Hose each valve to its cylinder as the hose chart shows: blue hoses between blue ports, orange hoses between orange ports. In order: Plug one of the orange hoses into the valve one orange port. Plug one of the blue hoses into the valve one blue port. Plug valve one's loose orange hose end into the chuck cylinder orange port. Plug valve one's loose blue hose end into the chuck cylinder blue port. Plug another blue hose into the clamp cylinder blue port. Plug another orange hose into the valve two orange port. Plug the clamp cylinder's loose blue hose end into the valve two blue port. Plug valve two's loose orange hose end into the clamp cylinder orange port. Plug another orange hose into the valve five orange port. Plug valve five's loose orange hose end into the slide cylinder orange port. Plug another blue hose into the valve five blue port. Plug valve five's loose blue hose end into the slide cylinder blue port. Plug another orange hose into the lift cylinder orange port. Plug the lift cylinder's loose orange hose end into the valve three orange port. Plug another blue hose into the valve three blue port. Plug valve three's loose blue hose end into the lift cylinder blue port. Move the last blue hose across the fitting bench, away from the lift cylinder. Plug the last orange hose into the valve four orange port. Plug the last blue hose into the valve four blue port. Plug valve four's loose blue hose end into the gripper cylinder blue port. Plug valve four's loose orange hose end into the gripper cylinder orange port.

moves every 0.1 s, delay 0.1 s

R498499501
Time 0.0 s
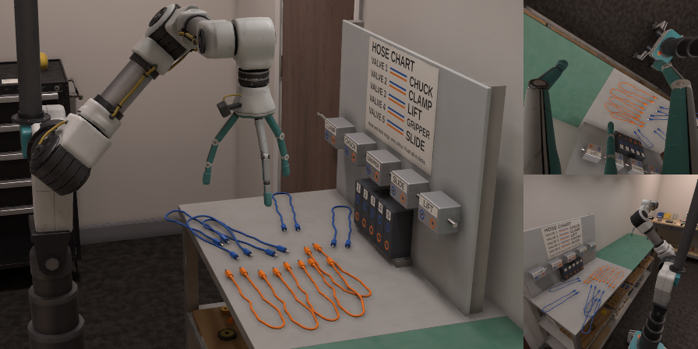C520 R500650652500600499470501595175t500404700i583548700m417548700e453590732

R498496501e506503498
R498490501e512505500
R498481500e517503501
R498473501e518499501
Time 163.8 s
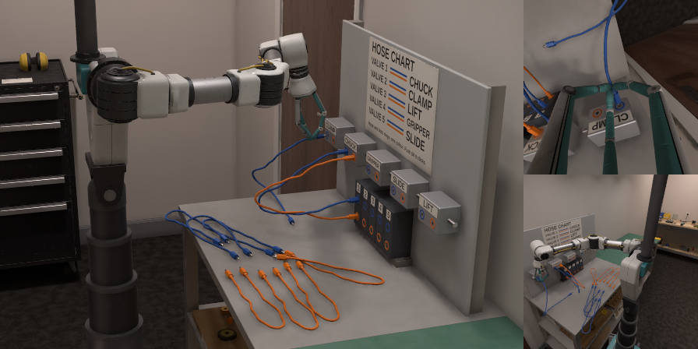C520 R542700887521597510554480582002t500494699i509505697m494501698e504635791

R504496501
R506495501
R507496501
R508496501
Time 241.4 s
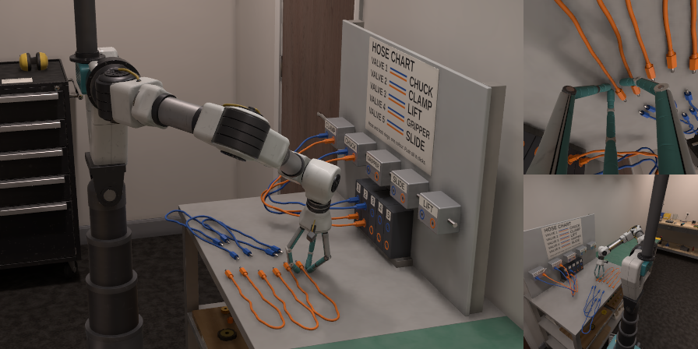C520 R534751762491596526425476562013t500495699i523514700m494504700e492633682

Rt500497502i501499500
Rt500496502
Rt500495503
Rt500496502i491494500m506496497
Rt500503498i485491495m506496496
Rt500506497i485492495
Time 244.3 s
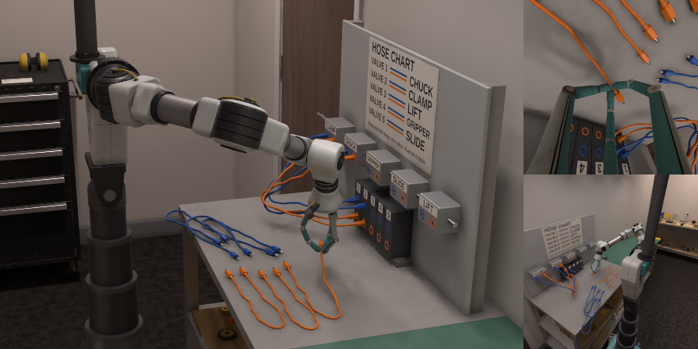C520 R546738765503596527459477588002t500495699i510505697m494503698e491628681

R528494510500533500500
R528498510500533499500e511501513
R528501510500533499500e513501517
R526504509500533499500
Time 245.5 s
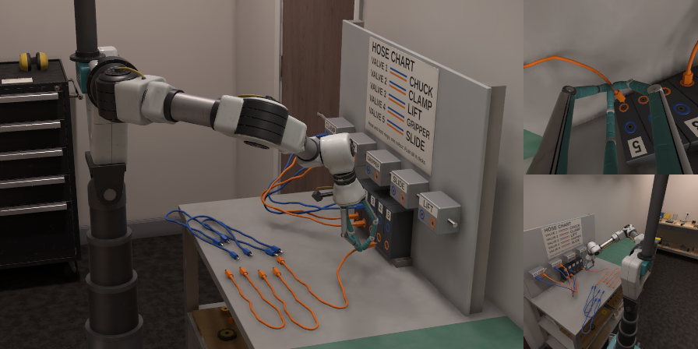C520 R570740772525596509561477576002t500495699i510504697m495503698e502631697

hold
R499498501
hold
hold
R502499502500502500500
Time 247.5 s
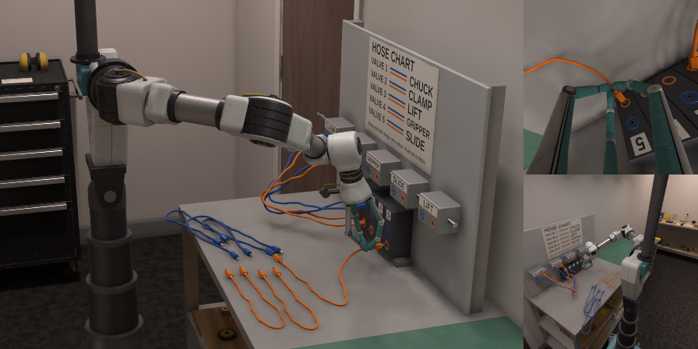C520 R574740773524597505570479568002t500495699i510504697m495503698e505632702

R503502501
R503501501
R502501501
R501501501
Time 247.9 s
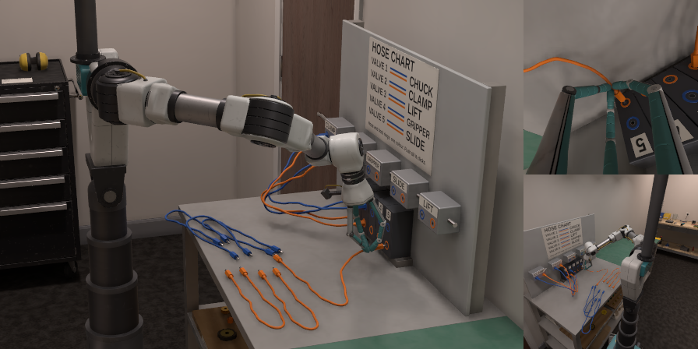C520 R575741773524597505570479568002t500495699i510504697m495502698e506633703

R502499502
R503496503
R504494504
R505493505i485494494
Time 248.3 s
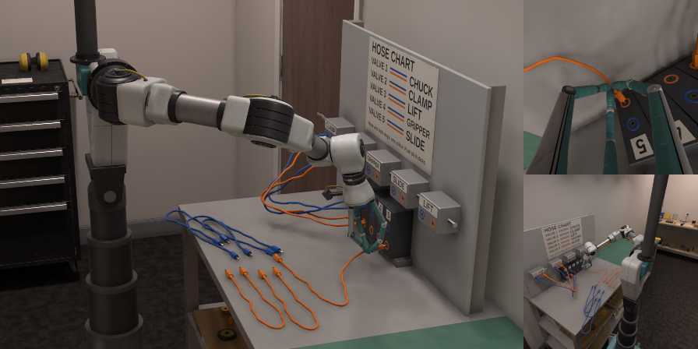C520 R576742773524597505570479568002t500494699i510503697m495502698e506633703

R506493505i485494494
R507494505
R506495504i484495494
R504497503
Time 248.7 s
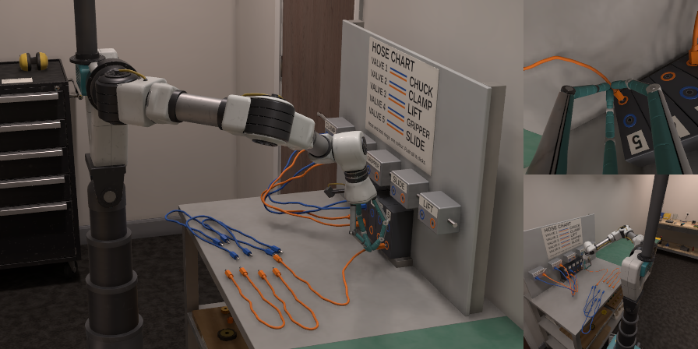C520 R577740774524597505570479568003t500492700i510501697m495501698e507632705

hold
hold
R501498502501498495500t500495500i501506503m494507502
R499499502501495489500t500490499i506510503m488510502
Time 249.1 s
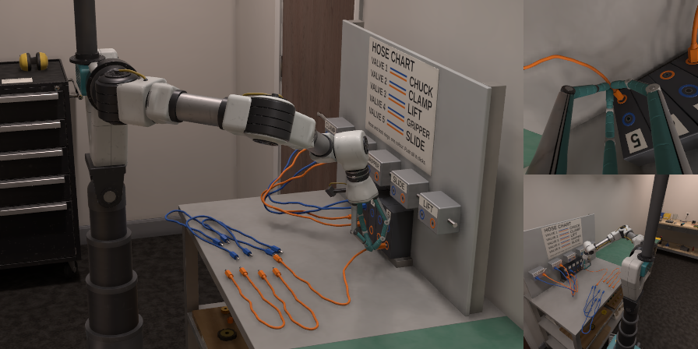C520 R578740774523597505570479568003t500491700i510501697m495500697e507633705

R495501500501491482500t500490499i506512503m487511502
R491503499501488477500t500495500i505505501m488512503
R488504498501486474500t500500501i501499500m498501501e480521467
R488503500501485472500t500502501m503497500
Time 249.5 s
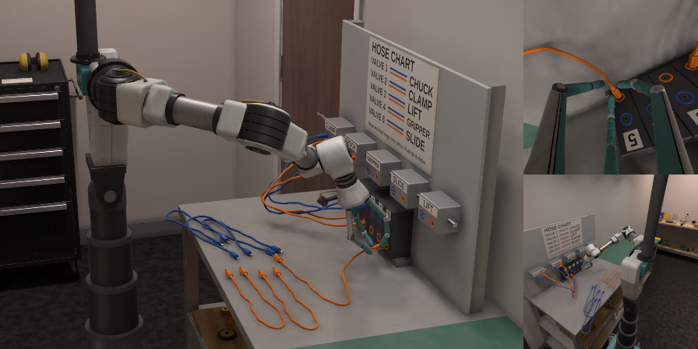C520 R578741774542590509557466575028t500481699i516511700m481513700e503635699

R489504500500485471500t500502500
R490505500499486471500
R491505499498487470500
R493505499497488470500
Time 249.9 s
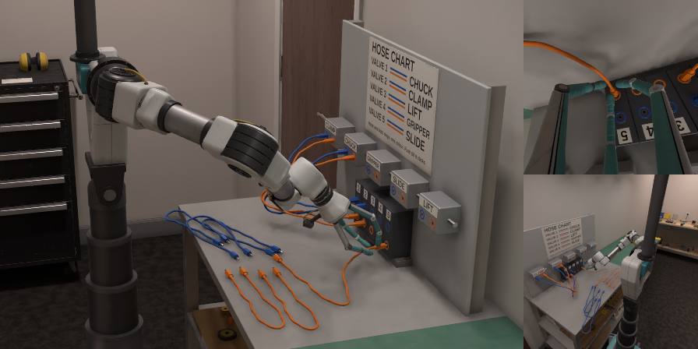C520 R577741774567572517530452583022t500483700i515509700m485509700e496645689

R494505499496489469500e485533493
R495505500496490470500e489531499
R495504500497492474500e493525502
R496503501498494480500
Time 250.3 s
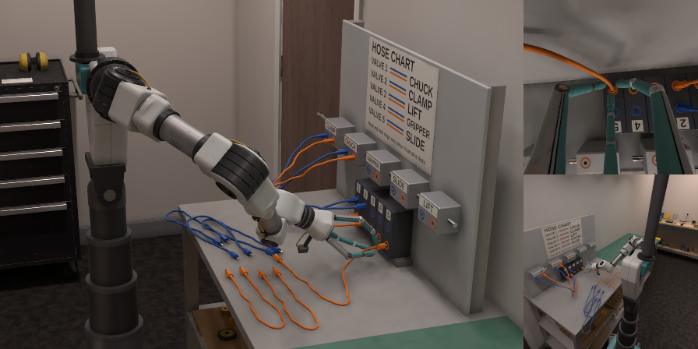C520 R576742774586546524502451587022t500483700i515509700m485509700e491656686

R497500501499497488500
hold
hold
hold
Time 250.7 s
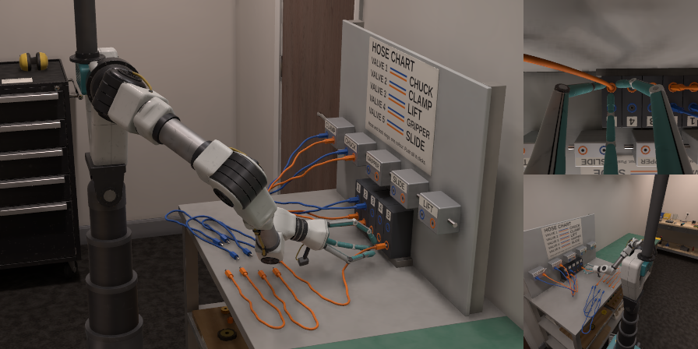C520 R576741774590534527492452588022t500483700i515509700m485509700e490661687

hold
Rt500508500i491495500m509495500
hold
Rt500508500i492495500m508495500
hold
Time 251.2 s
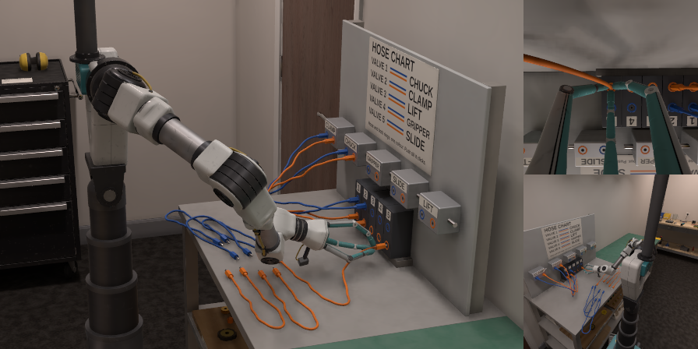C520 R576741774590534527492452588006t500490700i508505700m493505700e490661687

Rm502498499
Rm504498498
Rm505497497
Rm506496497
Rm506496497
Rm507496497
hold
Rm508496497
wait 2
R502499501499499500500
R506498502m508496497
R509497503
R512495504i497499499m508496498
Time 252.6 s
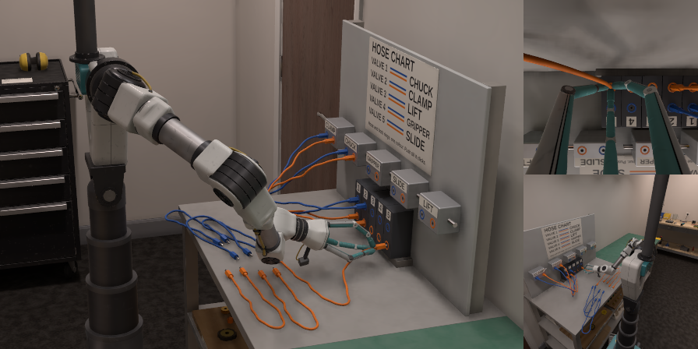C520 R576741775590534527492453588004t500491700i508504701m495503699e490661687

R514494504t500503499m505498499
R515493504t500506498i491498496m501501502
R514494503t500508498i486496495m496503504
R516493503500500499500t500511497i482496494m492505505
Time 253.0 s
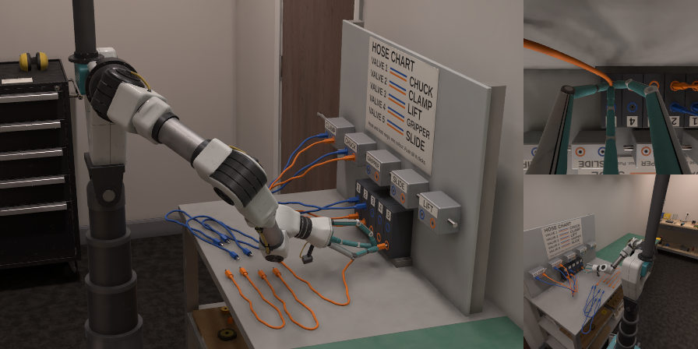C520 R579740775590535527491453588002t500491700i511505701m501500696e491661688

Rt500513496i482497494m488507505
Rt500515495i482498494m485508506
hold
hold
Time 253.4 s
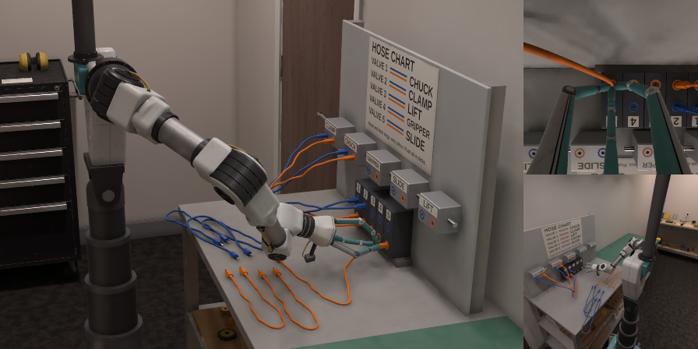C520 R580740775589535528491453588001t500494700i509508700m500502696e491660688

hold
R505498503t500498500m491500504
R501500502m489498504
R496503501t500497500m487497504
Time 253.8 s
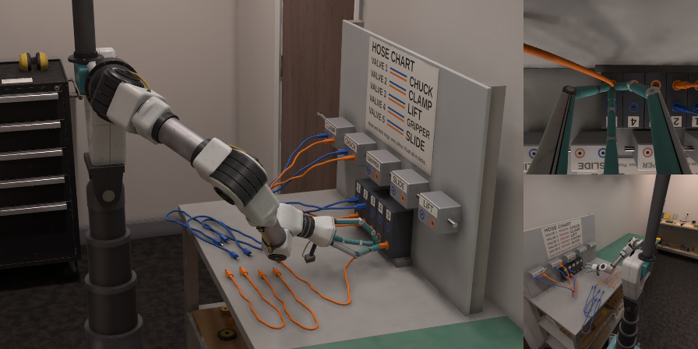C520 R580740775589535528491453588001t500493700i508508700m500502696e491660688

R493505499t500501499m487499504e499502500
R493505500t500504499m489504505
Rt500506499m494510504
Rt500507499m501514504
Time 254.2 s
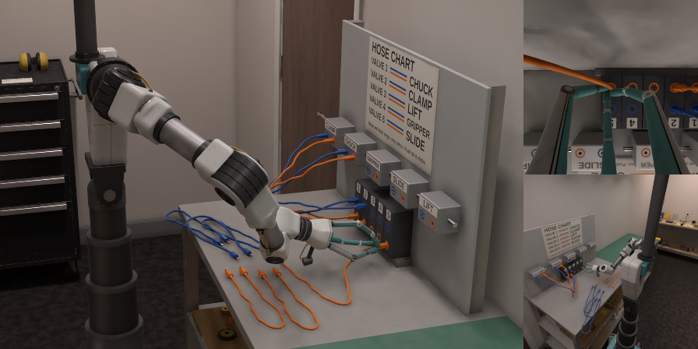C520 R578741775590534527491453588006t500492699i494506695m489497699e491661688

Rt500507499m503513503
Rm505512502
R499498502t500504499i517498504m507510501
Rt500502498i515497502m505505499
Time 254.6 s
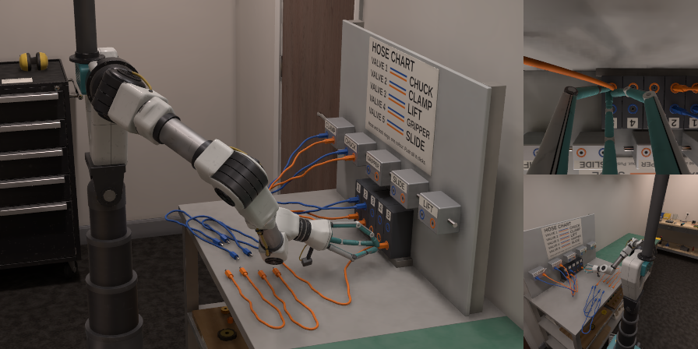C520 R578742775590534527491453588003t500496700i495509696m491502701e491661688

Rt500500499i516495502m503502499
Rt500498499i516495501m501499498
Rt500497500i516499502m501498498
Ri515501502m501497498
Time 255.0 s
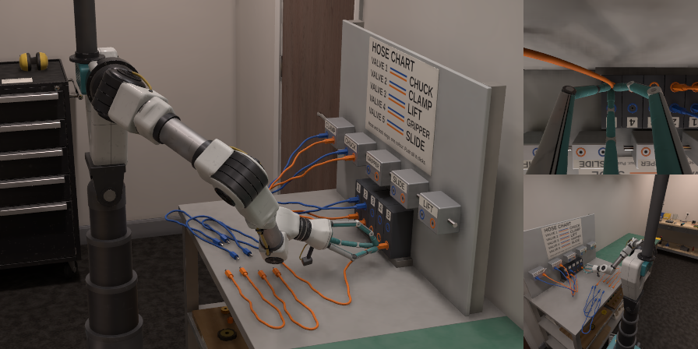C520 R578741775590534527491453588006t500493699i512507698m494504699e491661688

Ri510507501m502497498
Rt500501500i505506500m503498499
Ri501504500m503498500
Rt500502500m504499501
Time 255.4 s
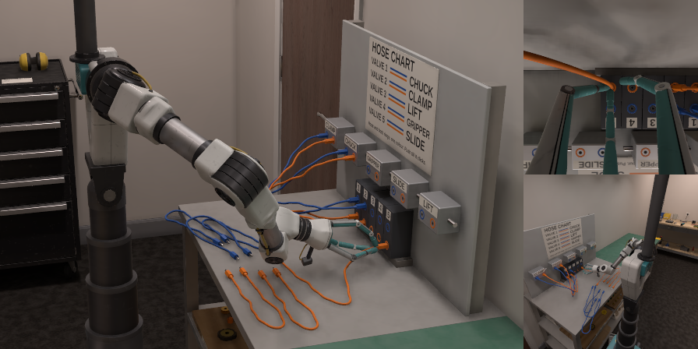C520 R578741775590534527491453588015t500492699i524513699m494503699e491661688

Rm504500501
Rm505501501
hold
Rm504501499
Rm504501497
R500499501m502501497
R499497500500501500500m501501497
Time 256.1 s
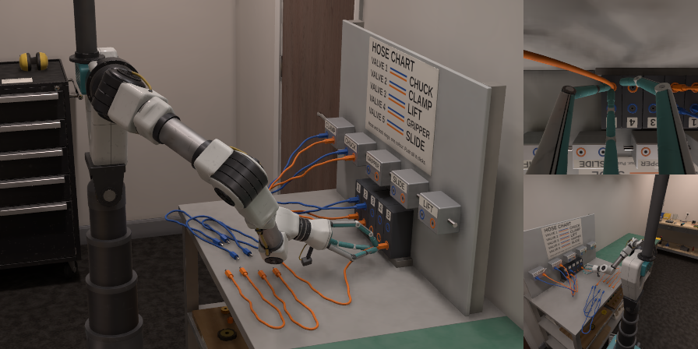C520 R578741775590534527491453588014t500493699i523513699m495504700e491661688

R496491498m502500498
R493484496500501501500m502498499
R488477495499500505500m500498501
R484474496499499510500m499499502
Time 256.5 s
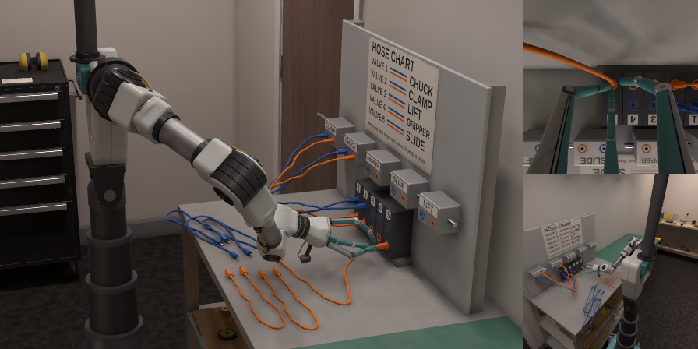C520 R577739774590535527492453588014t500493699i523513699m496504698e490660687

R479473497498499517500
R475474499498499523500e491463478
R471476500497499527500e493459481
R468479501496498529500
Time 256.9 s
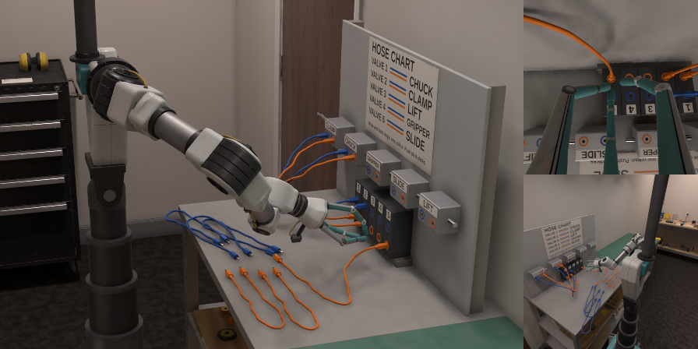C520 R570731772580553526501454589014t500493699i523513699m495504700e487651679

R467484500495495529500e492467486
R466487500494491527500e491470487
R466490499493485525500e492473490
R466492499493480522500e492478491
